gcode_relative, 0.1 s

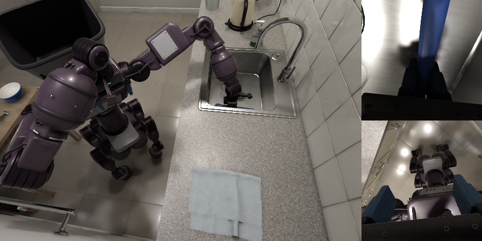R 456 52 1264, 0 0 -100, 0 -100 0, 94. L 522 632 774, 7 6 -100, 71 -70 1, 18. Camera 937 12 1749, -46 28 -84, 59 81 -6

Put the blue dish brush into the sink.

T2 G91 G1 X0.0 Y-0.9 Z-0.4 A0.0 B0.0 C0.0 S0.0
